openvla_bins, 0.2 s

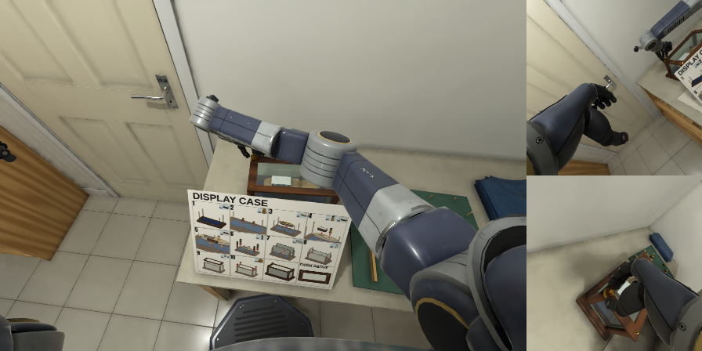R -32 -74 756, 0 55 84, 94 -28 19, 24, tips 15 27 124, 23 66 125, 6 66 125, -10 41 62, -22 40 56. L -457 1 380, 8 38 92, -36 87 -33, 66, tips 15 -6 125, 21 -87 125, 4 -87 125, -12 -88 122, -27 -89 109. Base. Head -9 56. Camera 1578, 0 -55 -83

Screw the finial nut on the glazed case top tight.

127 128 127 128 88 66 65 128 128 128 128 129 128 128 128 128 128 128 129 129 126 130 128 128 128 128 128 128 175 128 128 128 128 128 128 128 128 128 128 128 128 128 128 128 128 128 128 128 128
